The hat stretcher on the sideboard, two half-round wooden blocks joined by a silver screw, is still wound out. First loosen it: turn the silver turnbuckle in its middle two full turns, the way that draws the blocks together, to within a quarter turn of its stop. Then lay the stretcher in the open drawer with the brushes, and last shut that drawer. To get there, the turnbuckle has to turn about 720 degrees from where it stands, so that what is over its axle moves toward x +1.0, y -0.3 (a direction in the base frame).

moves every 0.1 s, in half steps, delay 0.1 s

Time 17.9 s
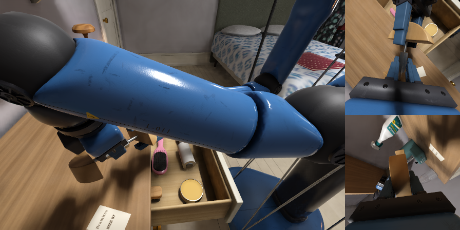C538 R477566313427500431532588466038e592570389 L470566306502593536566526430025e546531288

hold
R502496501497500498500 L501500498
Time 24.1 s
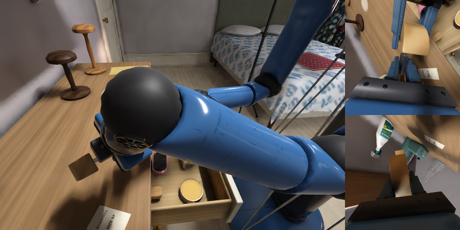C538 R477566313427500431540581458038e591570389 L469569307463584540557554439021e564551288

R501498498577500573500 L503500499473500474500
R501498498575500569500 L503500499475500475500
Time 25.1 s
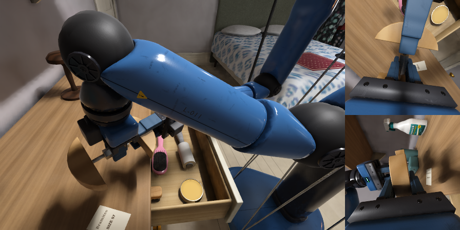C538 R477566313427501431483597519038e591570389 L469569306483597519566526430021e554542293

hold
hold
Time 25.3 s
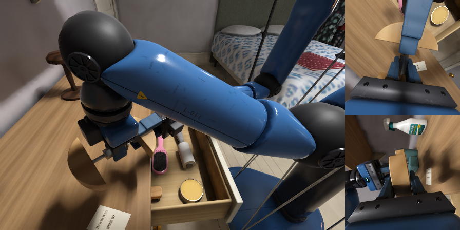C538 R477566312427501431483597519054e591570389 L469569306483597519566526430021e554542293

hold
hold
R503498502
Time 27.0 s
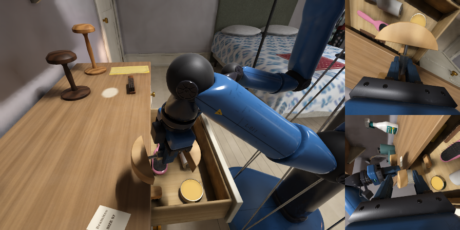C538 R517577349433537436503588548053e635569403 L500587316482598509531515406021e584564298

R575542569527498479500 L557570511488528504500
R575542569527498479492 L544578505489526503500
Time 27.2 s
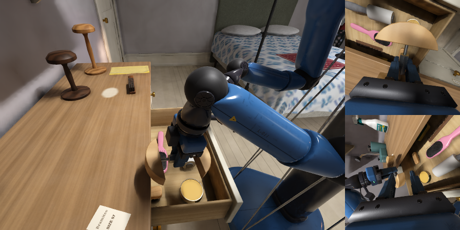C538 R525582357437549440509582557039e642567401 L507594317481598506520510403021e592567298

R576542567527498479500 L525580501492516498500
R574548566527498479492 L510578499496506491500
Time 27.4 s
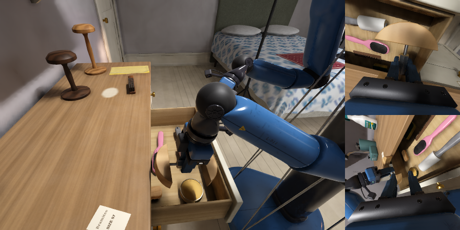C538 R533586364442559445515575565031e648564398 L511604318481598504511506401021e597568297

R566564557527496479500 L503578499497500486500
R557580542527496479493 L500572500497498486500
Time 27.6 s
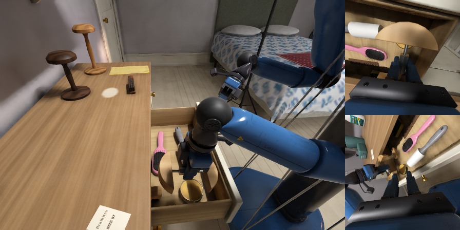C538 R541592371447569451520567572023e652562395 L512613317486599503510504401021e596568297

R538594518527498479500 L500556500497500489500
R523602497527498479493 L500536500498500492500
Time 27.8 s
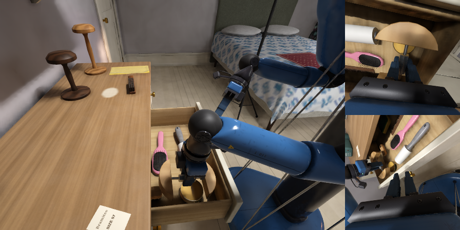C538 R547601375453577457524558578016e654561397 L512621317491600501511502401021e594568298

R511594490527498479500 L498526499
R506580490526498481492 L494524499
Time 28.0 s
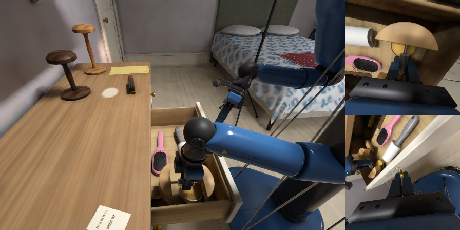C538 R549613374460585465527547584008e651563403 L511624317494600501511502401021e593567298

R504556490521498485500 L494524499
R501532494516500489500 L496522500
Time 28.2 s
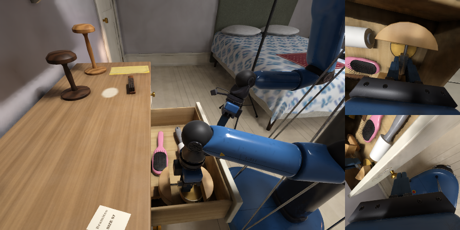C538 R549621373466590473529537588000e646564407 L511627317494600501511501401021e592567298

R502514497509500494500 L497516501
L500508500
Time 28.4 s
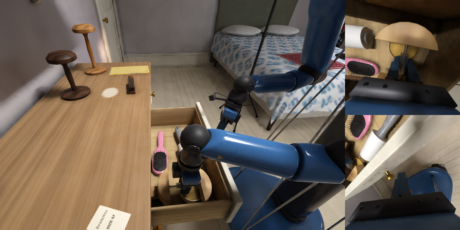C538 R549624372469593478530531590000e644565408 L510630317494600501511502401021e591567298

L500502500
hold
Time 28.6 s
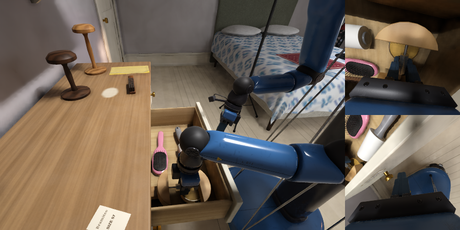C538 R549624372470593478530531590000e644565408 L510631317493600501511502401021e592567298

hold
hold
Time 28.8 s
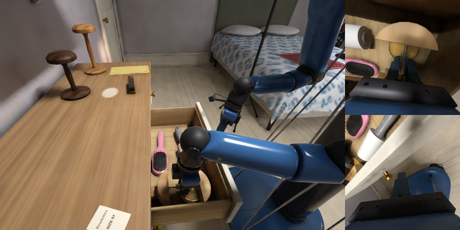C538 R550624372470593478530531590000e644565408 L510631317493600501511502401021e592567298

L503500499
R500500500
hold
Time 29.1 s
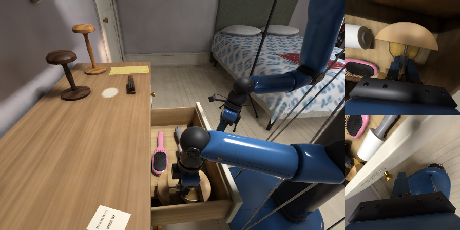C538 R549624372470593478530531590000e644565408 L510631317493600501511502401021e592567298

hold
L500502500501500498515
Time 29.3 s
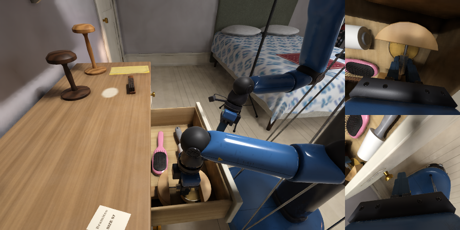C538 R549624372470593478530531590000e644565408 L510631317493600501511502401021e592567298

L500502500501500498513
hold
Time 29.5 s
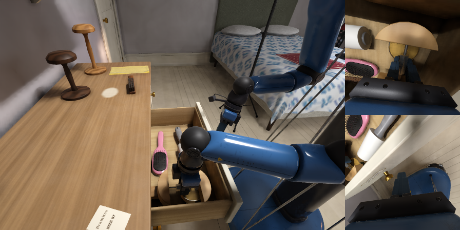C538 R549624372470593478530531590000e644565408 L510631317493600501511502401021e592567298

hold
hold
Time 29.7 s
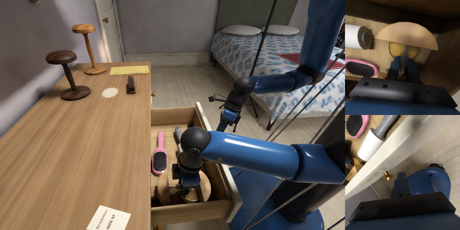C538 R549624372470593478530531590000e644565408 L510631317493600501511502401032e592567298

hold
L500496500
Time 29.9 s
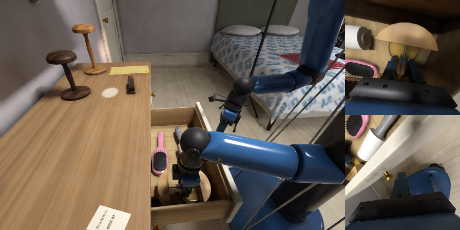C538 R549624372470593478530531590000e644565408 L510631317493600501511502401034e592567298

L500480500
L500458500
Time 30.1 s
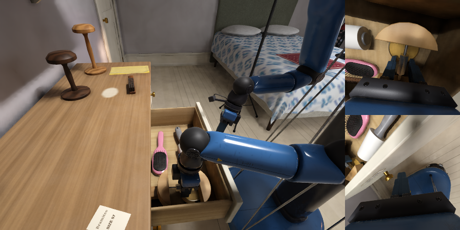C538 R549624372470593478530531590000e644565408 L510630317494600501511502401034e592567298

L501434498
L502416497499500502503
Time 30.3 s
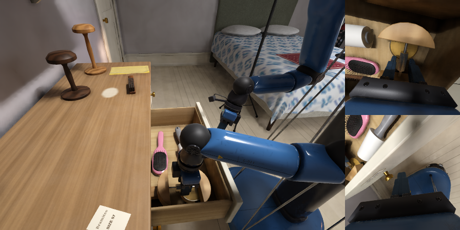C538 R549624372470593478530531590000e644565408 L510625317493600501511502401034e592567298

L501410491500500504500
L501410487501500505509
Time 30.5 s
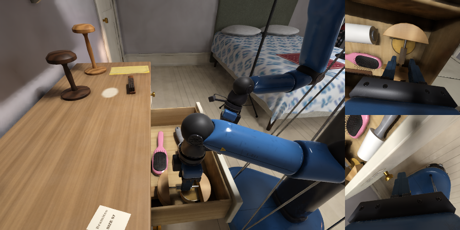C538 R549624372470593478530531590000e644565408 L510615317492600501511502401034e592567298

L503410480503500511500
L504416474504500516514
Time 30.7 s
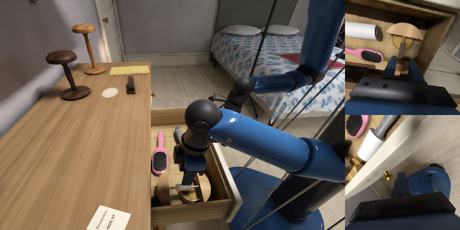C538 R549624372470593478530531590000e644565408 L510605315489599502511503401043e593567297

L504438479503500514500
L501462487502500508500
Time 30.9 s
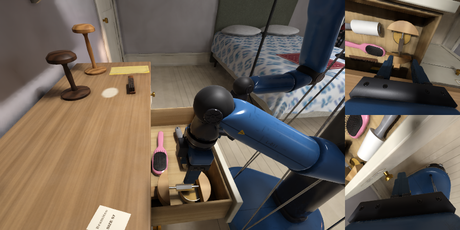C538 R549624372470593478530531590000e644565408 L511596312482598504511505401050e594568296

L500482493
hold
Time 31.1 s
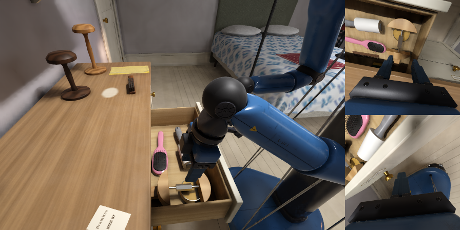C538 R550624372470593478530531590000e644565408 L511593311480598504510506401050e595568296

hold
hold
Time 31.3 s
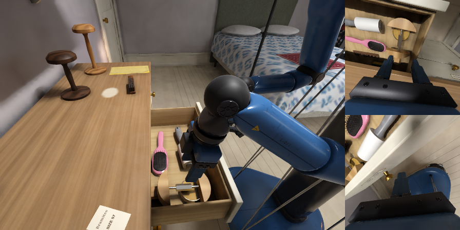C538 R549624372470593478530531590000e644565408 L511593311480598504510506401050e595568296

hold
R491500499
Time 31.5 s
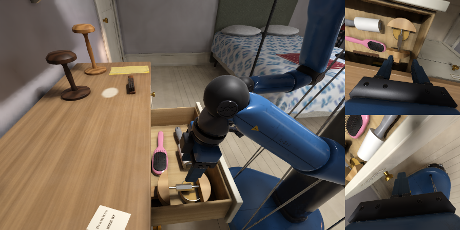C538 R549624372470593478530531590000e644565408 L511593311480598504510506401050e595568296

R480500497498502503500
R464500497494502506500
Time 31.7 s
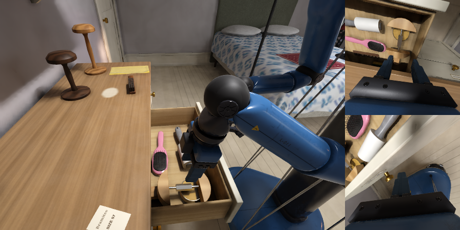C538 R547624372469592478530532590000e642566407 L511593311480598504510506401050e595568296

R447500495492504509500
R427498493490506513500
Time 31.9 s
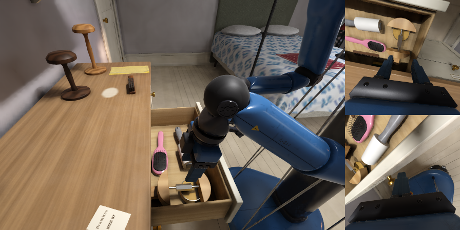C538 R542624372466591475531536588000e640567405 L511593311480598504510506401050e595568296

R410498490488506516500
R400498491487506518500
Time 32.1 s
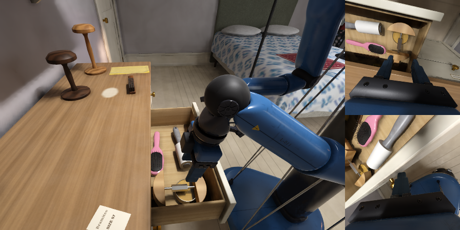C538 R533624371460587472530541586000e634569403 L511592311480598504510506401050e595568296

R399498490487506518500
R400496491487508518500
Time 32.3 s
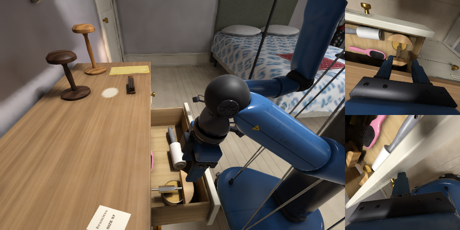C538 R522624369455583468529548583000e627571401 L511593311480598504510506401050e595568296

R403496490487508518500
R402496492486508519500
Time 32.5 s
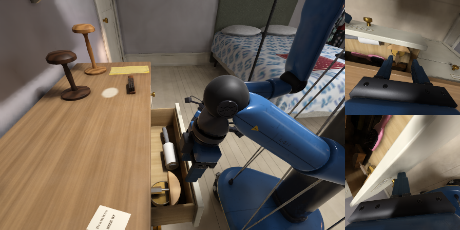C538 R511624368449578465529554579000e620572400 L511593311480598504510506401050e594568296

R404496493486508519500
R408496493488506516500
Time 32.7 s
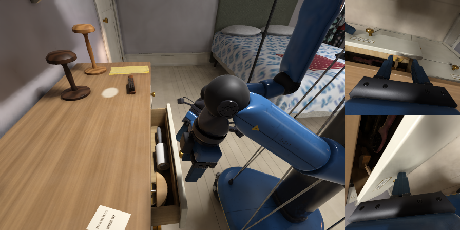C538 R501624367442573462527560575000e613572398 L511593311480598504510506401050e595568296

R414496492489506514500
R427498493492506514500
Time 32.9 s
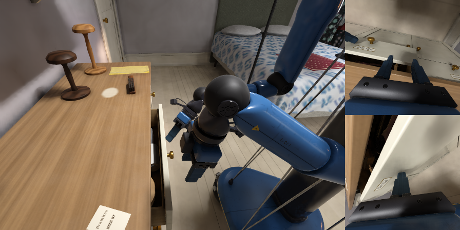C538 R491624366438568460525565572000e606572398 L511593311480598504510506401050e595568296

R444498496493506512500
R464498497495504509500
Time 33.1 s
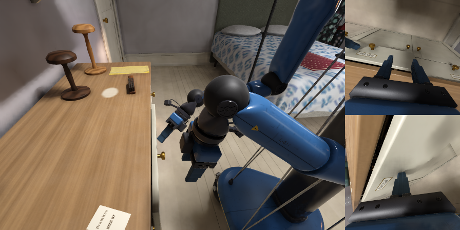C538 R485624365434564460523568570000e601572397 L511593311480598504510506401050e595568296

R477498500
R484498500499500502500
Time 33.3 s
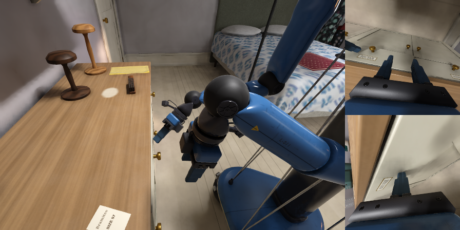C538 R482624365433562460523569569000e599572397 L511593311480598504510506401050e595568296

R486498501
R487498499
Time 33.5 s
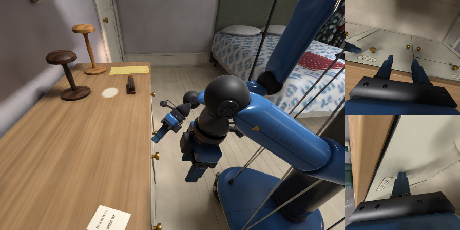C538 R481624365433562459522569569000e598571397 L511593311480598504510506401050e595568296

R488498500
R493498500
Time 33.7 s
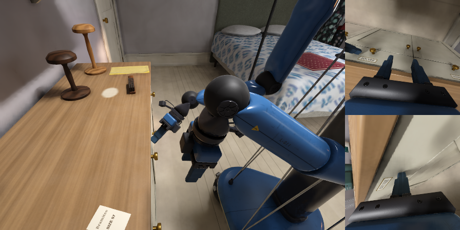C538 R480624365433562459522569569000e597571397 L511593311480598504510506401050e595568296

hold
hold
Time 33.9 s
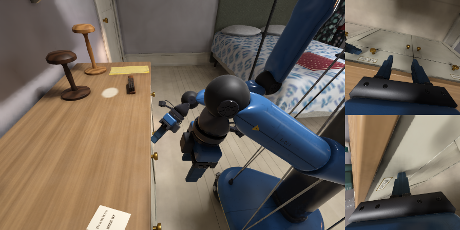C538 R480624365433562459522569569000e597571397 L511593311480598504510506401050e595568296

R515496502499502502514
R541492506499502502526
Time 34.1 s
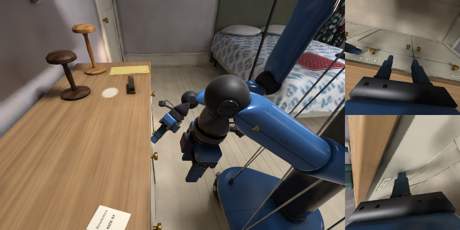C538 R480623365433561459522570568000e598571397 L511593311480598504510506401050e595568296

R573494507
R589490508500500500540
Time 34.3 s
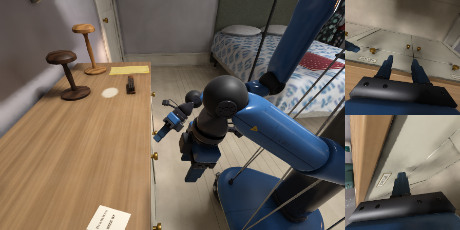C538 R488623366433562459523570568007e606572398 L511593311480598504510506401050e594568296

R574492505500500500540 L502498501
R545496504500498500528
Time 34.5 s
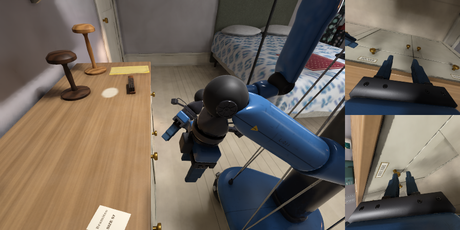C538 R496621367432562460523570568036e614572399 L511593311480598504510506401050e594568296

R518500502
R504502500
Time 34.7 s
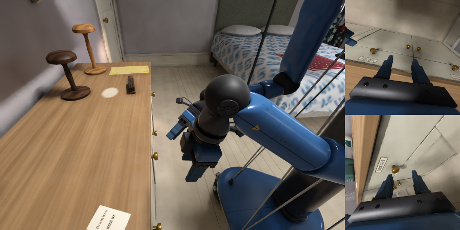C538 R499621367433562459522570568050e617572399 L511593311480598504510506401050e594568296

L500500500
hold
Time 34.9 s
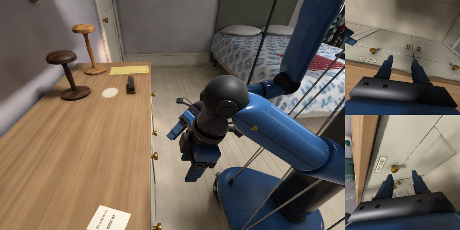C538 R499622367433562459522570568050e617572399 L511593311480598504510506401050e594568296

hold
hold
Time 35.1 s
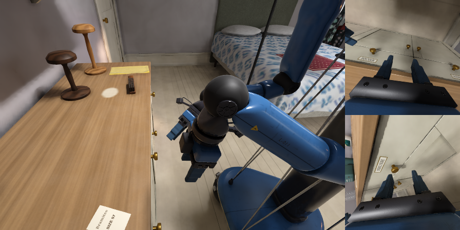C538 R499621367433562459522570568050e617572399 L511593311480598504510506401050e594568296

hold
hold
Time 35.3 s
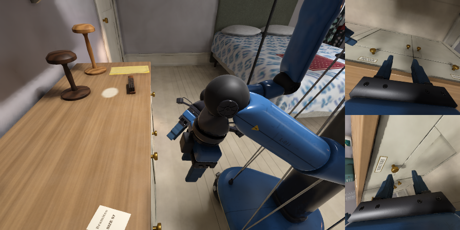C538 R499621367433562459522570568050e617572399 L511593311480598504510506401050e595568296

R503500499
R503498499
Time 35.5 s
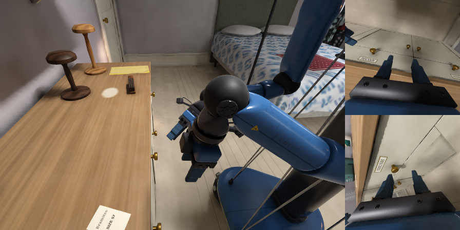C538 R499622367433562459522570568050e617572399 L511593311480598504510506401050e595568296

hold
hold
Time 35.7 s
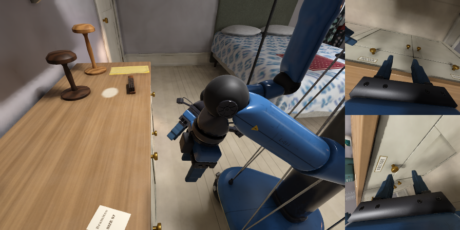C538 R499621367433562459522570568050e617572399 L511593311480598504510506401050e595568296

hold
hold
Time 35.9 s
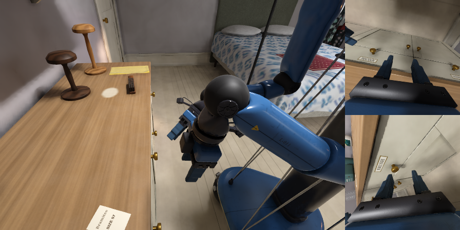C538 R499621367433562459522570568050e617572399 L511593311480598504510506401050e595568296

hold
R500500500
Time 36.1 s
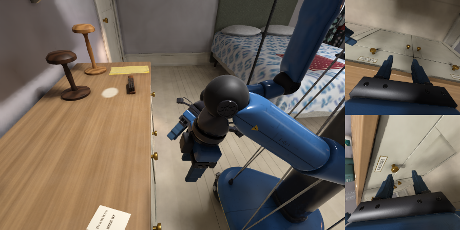C538 R499621367433562459522570568050e617572399 L511593311480598504510506401050e595568296

hold
hold
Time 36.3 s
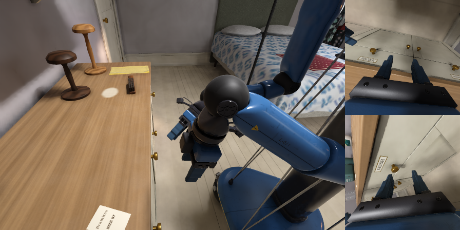C538 R499621367433562459522570568050e617572399 L511593311480598504510506401050e595568296

hold
hold
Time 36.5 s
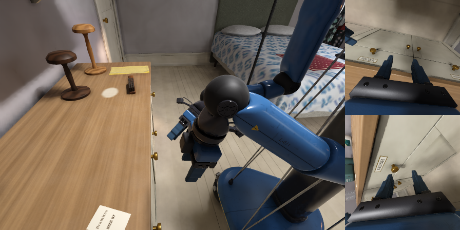C538 R499621367433562459522570568050e617572399 L511593311480598504510506401050e595568296

done
